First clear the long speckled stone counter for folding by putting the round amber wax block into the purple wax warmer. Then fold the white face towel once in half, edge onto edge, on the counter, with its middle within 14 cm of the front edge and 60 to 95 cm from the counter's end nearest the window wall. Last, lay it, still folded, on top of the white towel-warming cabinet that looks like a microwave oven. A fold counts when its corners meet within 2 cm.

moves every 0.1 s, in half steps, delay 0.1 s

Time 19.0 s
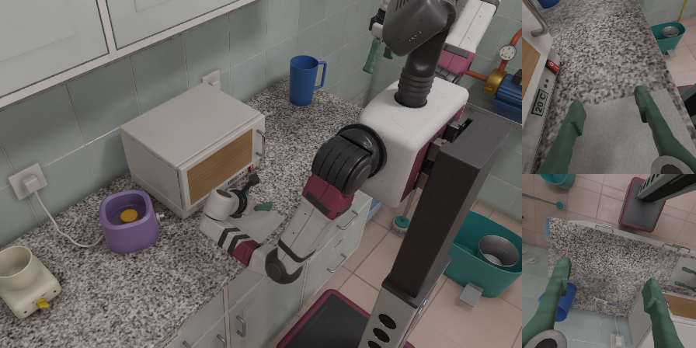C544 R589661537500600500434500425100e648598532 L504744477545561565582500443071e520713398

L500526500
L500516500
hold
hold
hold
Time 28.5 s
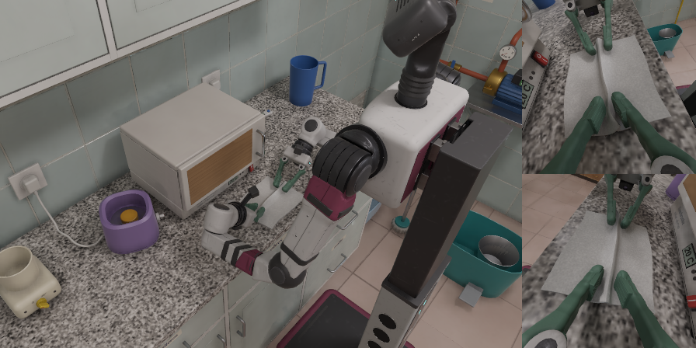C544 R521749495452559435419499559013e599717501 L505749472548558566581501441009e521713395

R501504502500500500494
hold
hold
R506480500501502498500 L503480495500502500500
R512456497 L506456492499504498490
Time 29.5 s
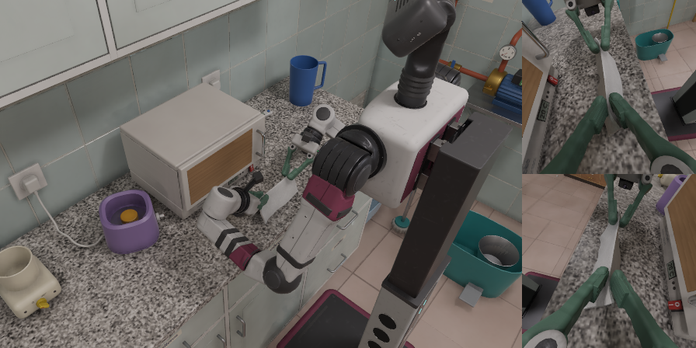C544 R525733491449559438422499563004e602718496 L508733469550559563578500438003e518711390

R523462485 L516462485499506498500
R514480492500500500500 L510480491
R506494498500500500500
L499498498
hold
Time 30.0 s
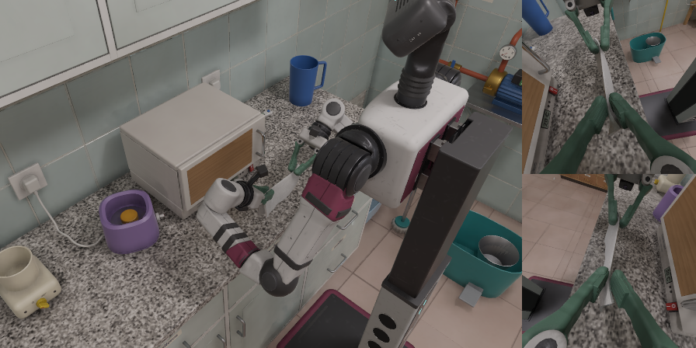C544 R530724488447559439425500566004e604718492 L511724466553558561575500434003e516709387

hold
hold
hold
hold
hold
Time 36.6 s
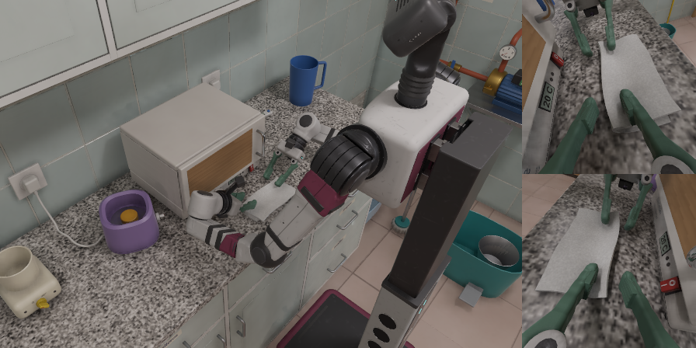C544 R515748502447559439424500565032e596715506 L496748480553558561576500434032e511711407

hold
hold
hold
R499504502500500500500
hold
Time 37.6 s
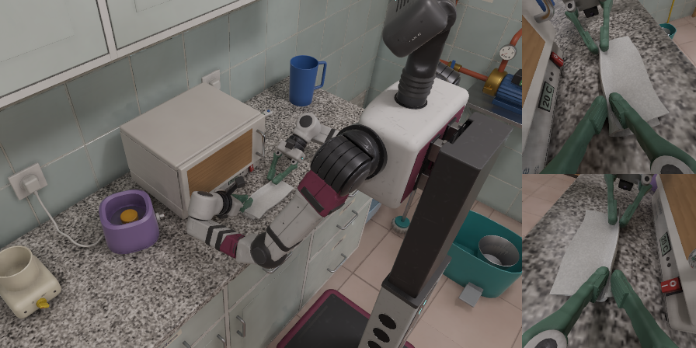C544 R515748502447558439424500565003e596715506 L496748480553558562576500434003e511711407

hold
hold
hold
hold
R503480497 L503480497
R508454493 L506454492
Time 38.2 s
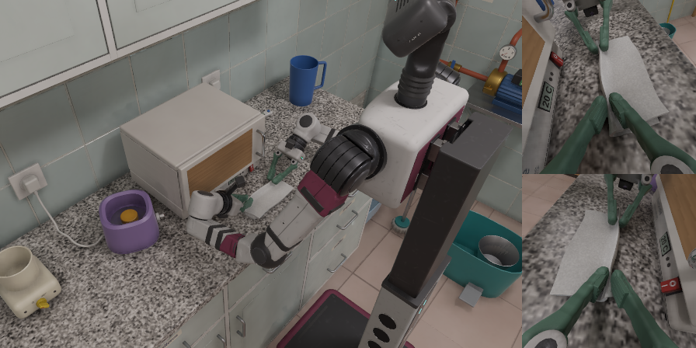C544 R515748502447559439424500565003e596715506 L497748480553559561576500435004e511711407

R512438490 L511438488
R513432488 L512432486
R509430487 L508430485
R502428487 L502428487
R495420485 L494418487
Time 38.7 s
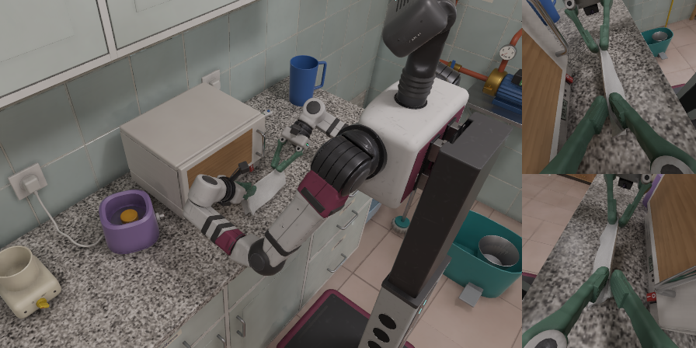C544 R517730499447559440425499566003e597715505 L499730477553559561576500435003e509709401

R489410483 L487410485
R482404482 L482404482
R478404483 L478402483502500499500
R475404485503498503500 L475402485505500503500
R473404487507498508500 L474404489509500508500
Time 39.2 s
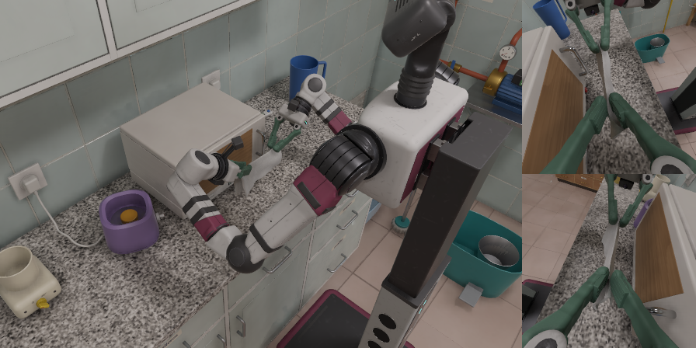C544 R513705494447559439425499566003e586711508 L494705473552559562576501435003e498700396

R470404490511500516500 L471404492513500515500
R468406491516500520500 L469404493518500520500
R469408493517500522500 L469406495518500520500
R469416495517500522500 L470414496518502518500
R474434497513500517500 L477432499515502514500
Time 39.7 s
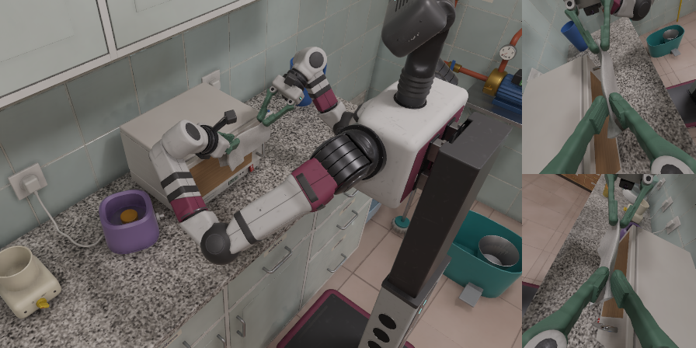C544 R504679491438558447426479564003e570700514 L486679470543558569574521436004e485683389

R483454499510500512500 L483454499512500511500
R492478500 L492476500
hold
R502500501
L500500500501500502500
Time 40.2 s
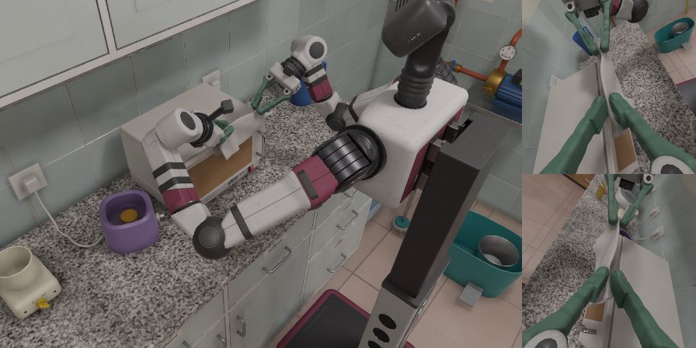C544 R501671491434556450428470562003e564693517 L483671470540556573572530437004e482675387

hold
L500500500
hold
hold
hold
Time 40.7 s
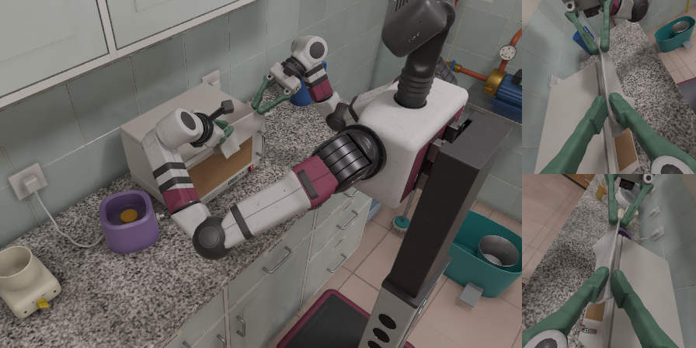C544 R501671491434556450428470562003e564693517 L483671470540556573572530437003e482675387

hold
hold
hold
hold
hold
hold
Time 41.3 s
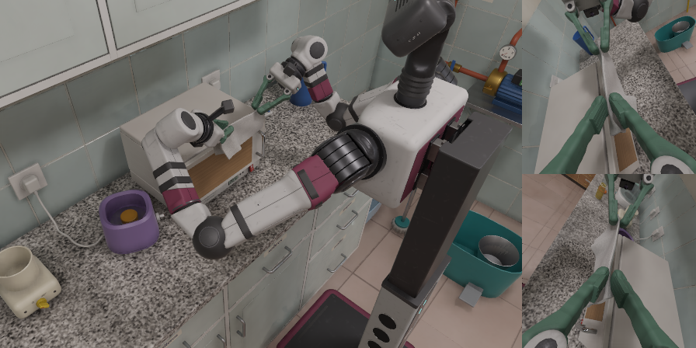C544 R501671491434556450428470562003e564693517 L483671470540556573572530437003e482675387

hold
hold
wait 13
R482496516504500505500 L482498516503500503500
R460494535507500510500 L460494535507500508500
R443494553512500513500 L443492553510500514500
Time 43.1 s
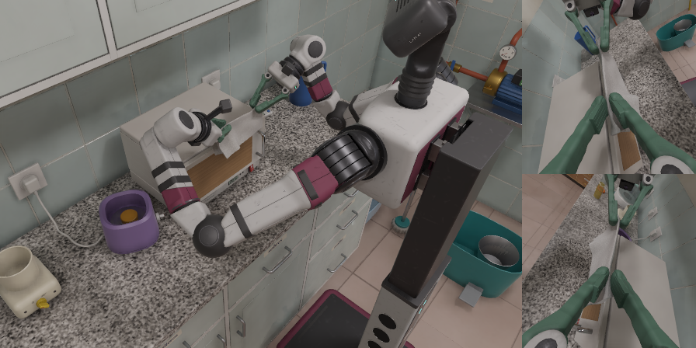C544 R498670493433556451428467561003e564693518 L481671472539555574571533438003e481676389

R431494564513502517500 L431494562513498517500
R426492566514502519500 L426492566516498518500
R427490563516502518500 L427490563516498518500
R429490563516502518500 L428492561516498518500
R431494562516502518500 L430494560514498519500
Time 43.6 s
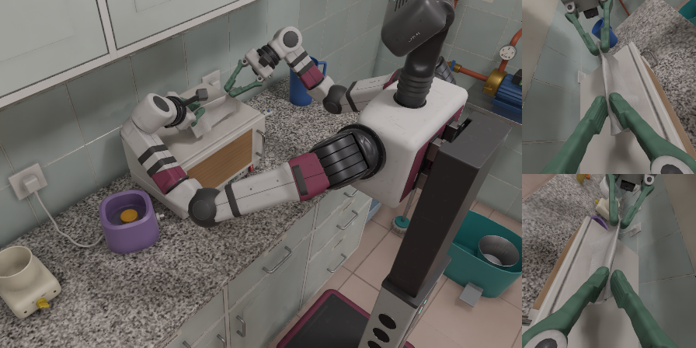C544 R481669508426552457433452557003e562685526 L463669487533551580566548442003e477676407

R434500559510502512500 L434500557510498512500
R439506556 L437506554504496505500
R443512553 L440510551
R449516545 L449516545
R473526523 L473528523
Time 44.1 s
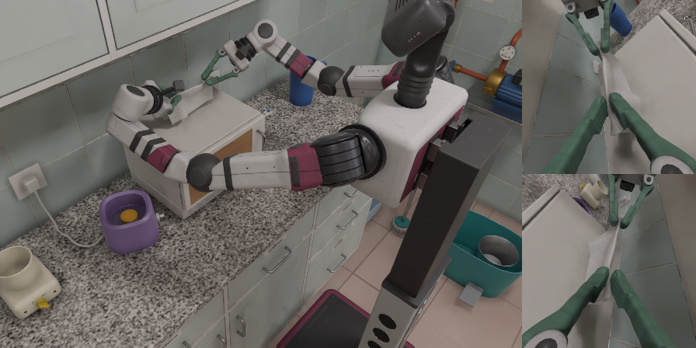C544 R464670523422549460437444553003e557672531 L446670503529548583562557446003e475667426

R502536499 L499536498
R522538481 L519536480
R529532472501500502500 L529532471
R533530471 L531530470
R531530472 L530528474
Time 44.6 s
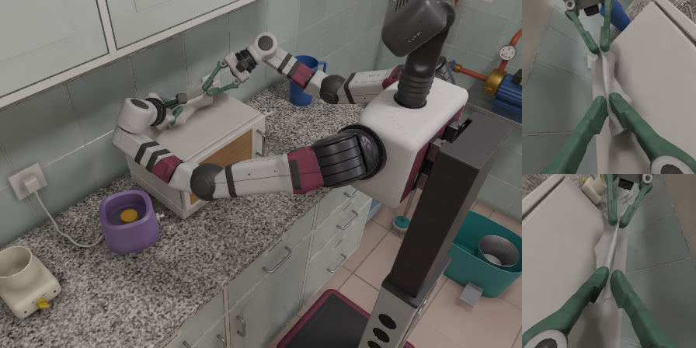C544 R465679522421548461438443554003e559678529 L447679501526548583562558447003e476673424

R526530476 L529528477
R525528480 L527528477
R525528480 L525528478
R525528478 L525528478
R525528478 L525528478
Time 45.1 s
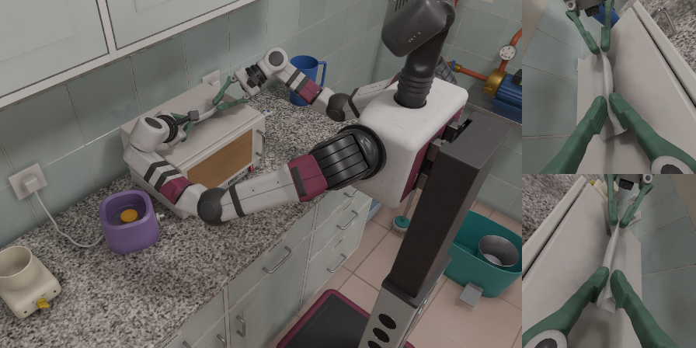C544 R472687516421548461438443554003e565690524 L454687495527548583562558447003e481683414

R525524478 L525526478
R525516478 L525518478
R523510481500500500514 L523508481500502500514
R515502487500500500510 L515502487499502498510
L505500496
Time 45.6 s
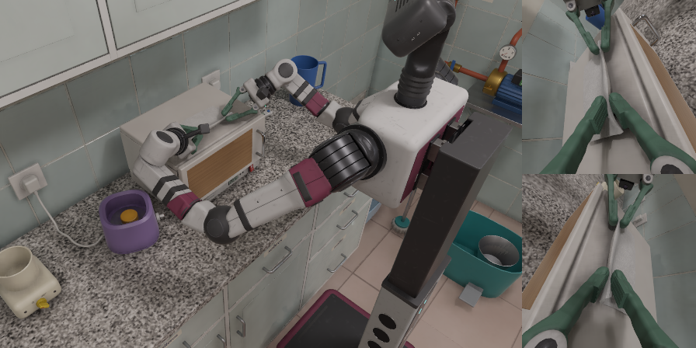C544 R478692511421548461439442554003e570698518 L460692490527548583562558447003e485689406

L499500502500500500500
hold
hold
hold
hold
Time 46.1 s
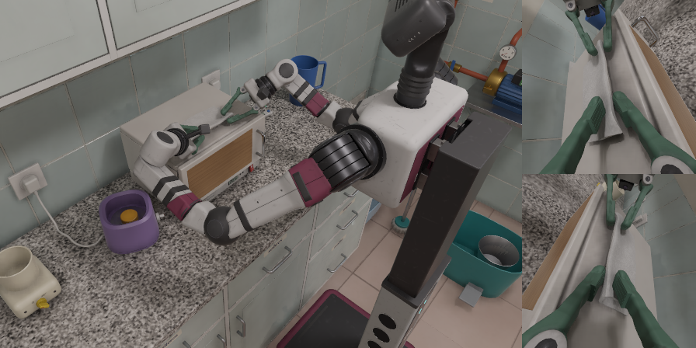C544 R479692510421548461438443554013e570698517 L461692490527548583562557446014e485689406

hold
hold
R515494508500500500503 L495494485500500500503
R529488514500500500505 L491488469500500500505
R535486513 L491486463
R536482510500500500516 L495484462500500500515
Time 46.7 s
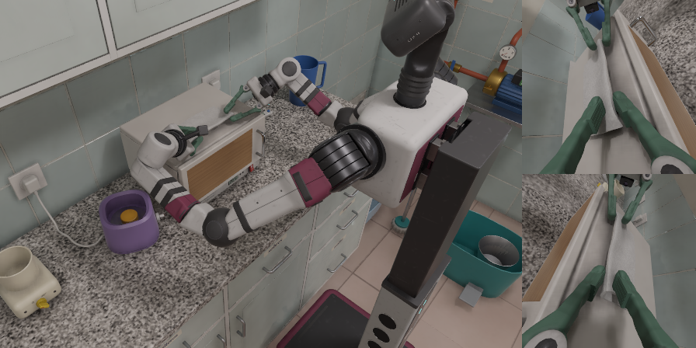C544 R482691512421548461438443554013e572699519 L459691486527548583562557446014e484688403

R542476508 L498478457
R550472506500498500520 L500470450500500500518
R555466502 L504464444
R558462499500500500518 L508462443500500500520
R560460499 L508462443
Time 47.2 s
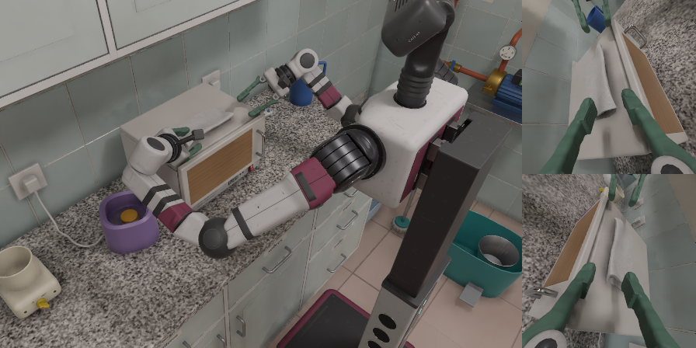C544 R493685514421548461438442554039e578700525 L459685475527548583562558447037e484682391

R558462499499498498515 L508462443499502498513
R546468499 L507470454
R534476500 L505478467
R519488501 L501488483
hold
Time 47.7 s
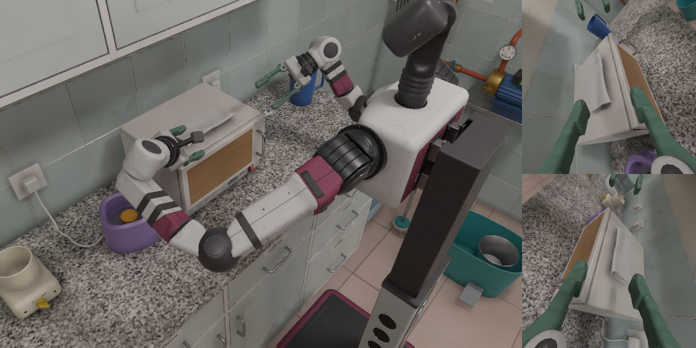C544 R508675514422548461438443554060e584697534 L461675460527549583562557446060e485672377

hold
R498500501
hold
hold
hold
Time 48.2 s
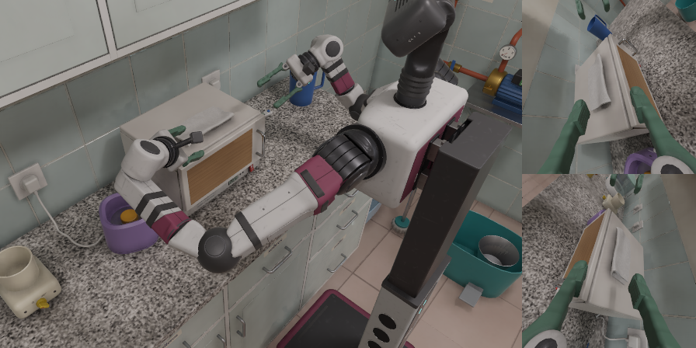C544 R508674514422548461438443553060e585697534 L461674460528548583562557446060e485671376

hold
hold
hold
hold
hold
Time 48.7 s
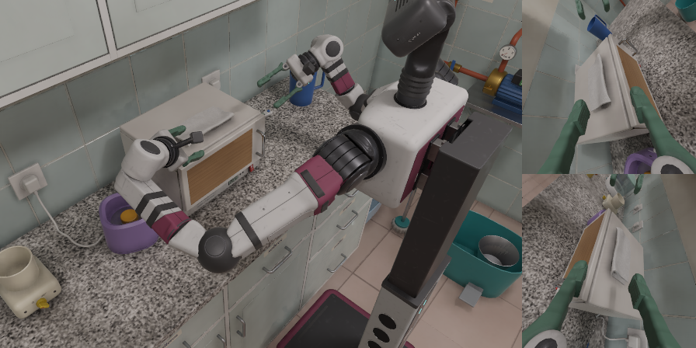C544 R509674514422548461438443553060e585697534 L461674460528548583562557446060e485671376

hold
hold
hold
hold
hold
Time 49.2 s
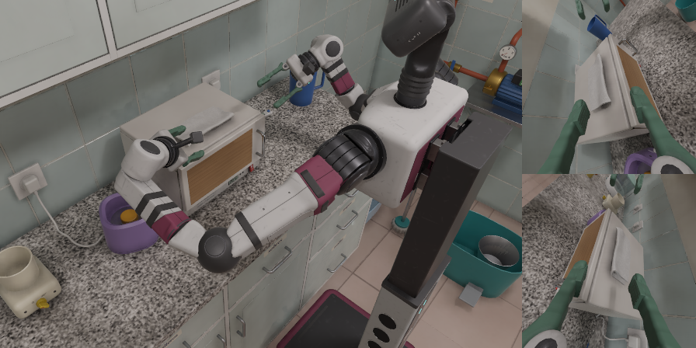C544 R509674514422548461438443553060e585697534 L461674460528548583562557446060e485671376

done
